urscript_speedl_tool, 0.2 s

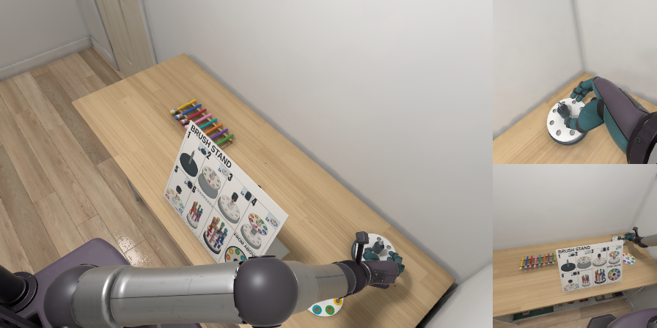R 373 911 398, 25 66 71, 94 0 -33, 42, tips 15 18 125, 24 75 125, 6 75 125, -10 41 63, -22 39 57. Base. Camera 1836, 0 79 62, 100 0 0

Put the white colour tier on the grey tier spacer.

speedl(in_tool([0.016, -0.028, -0.141, 0.20, -0.11, 0.64]), a=5)
rq_move(144)
set_thumb([0.000, 0.000, 0.000])
set_index([0.000, 0.000, 0.000])
set_middle([0.000, 0.000, 0.000])
set_ring([0.000, 0.001, 0.005])
set_little([0.004, 0.000, 0.006])
set_base([0.000, 0.000, 0.00])
